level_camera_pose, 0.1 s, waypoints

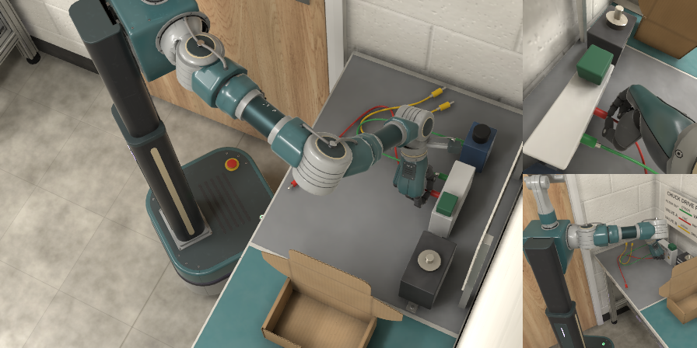R 218 1804 834, 39 92 9, -44 27 -85, 0, tips 18 36 106, 19 54 109, 6 43 68, -10 42 61, -22 41 55. Base. Camera 1845, -9 89 45, 99 10 0
R554951458539592509456527415000t500500500i500500500m500500500r500500500l500500500 B500500500

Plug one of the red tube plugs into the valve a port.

R555951459539592509456527415014t500490501i499515499m500500502r500500504l501498504
